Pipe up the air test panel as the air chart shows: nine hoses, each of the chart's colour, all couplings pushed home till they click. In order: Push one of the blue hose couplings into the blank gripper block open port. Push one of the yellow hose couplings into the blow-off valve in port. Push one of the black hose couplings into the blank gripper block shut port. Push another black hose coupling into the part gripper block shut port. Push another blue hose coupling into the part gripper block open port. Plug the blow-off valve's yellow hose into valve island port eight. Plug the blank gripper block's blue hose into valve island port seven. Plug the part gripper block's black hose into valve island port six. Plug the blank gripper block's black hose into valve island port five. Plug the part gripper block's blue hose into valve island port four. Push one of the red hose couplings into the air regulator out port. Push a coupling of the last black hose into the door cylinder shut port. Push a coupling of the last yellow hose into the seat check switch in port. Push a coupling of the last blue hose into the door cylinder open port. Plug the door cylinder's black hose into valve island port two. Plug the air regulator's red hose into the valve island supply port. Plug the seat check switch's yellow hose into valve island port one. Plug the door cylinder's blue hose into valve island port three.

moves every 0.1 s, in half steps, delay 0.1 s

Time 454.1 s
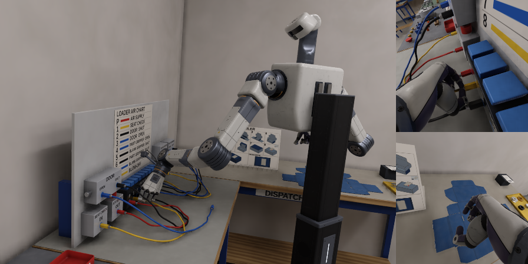C510 R660589722477593528577500563019t517523606i517570607m506544575r490540566l479539559e708567635 L445635570464593509514496599000t517464606i519451608m507455563r490457555l478458550e518568530

Lt500505500i498488500m500501509r500502509l501503509
Lt500507501i498487501m500501506
Lt501506501i499489501r500500504
Lt500505501i499494500m500500502r500500502
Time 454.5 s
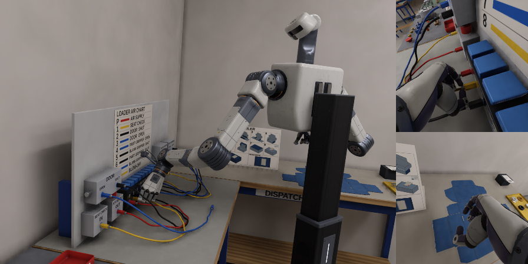C510 R660589722477593528577500563019t517523606i517570607m506544575r490540566l479539559e708567635 L446635570463593509514496599005t517468606i518439608m507457571r490459564l479461559e518568530

Lm500500504
Lt500504501i499497501
L501496496t501503501
L502492491i499496501
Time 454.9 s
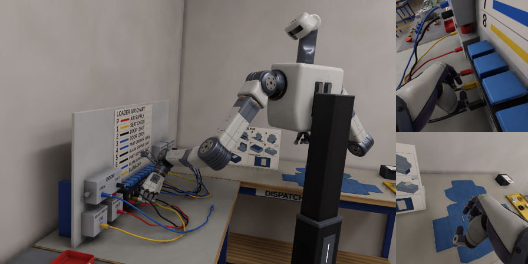C510 R660589722477593528577500563019t517523606i517570607m506544575r490540566l479539559e708567635 L445635570464593509514496599008t517470606i518437607m507457574r490459566l479461560e518567530

L505482488
L509474484t500501501i499497501
L516464482t500498500e501482466
L526456483497502500500i500502500
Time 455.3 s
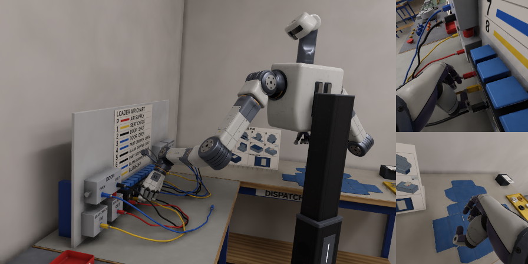C510 R660589723477593528577500563019t517523606i517570607m506544575r490540566l479539559e708567635 L446632568463593509514496599012t518472607i517434608m507457574r490459566l479461560e518566527

L550448488487512502500i500503500
L576448495479524503500
L595460507483546504500e517458432
L602476518494564500500e516442421
